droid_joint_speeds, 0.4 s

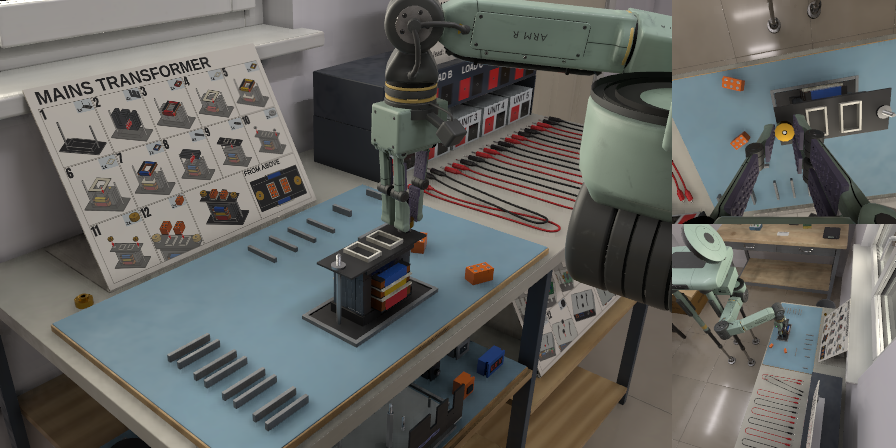R joints 95 98 -79 123 -77 95 -133, 556 -216 128, 0 0 -100, 31 95 0, 22. Torso joints 581. Base. Camera 171 516 512, 50 -74 -44, -83 -56 0

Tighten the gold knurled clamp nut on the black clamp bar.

[0.03, 0.20, -0.11, 0.01, 0.10, -0.20, 2.05, 0.86, 0.000, 0.000, 0.000, 0.000]
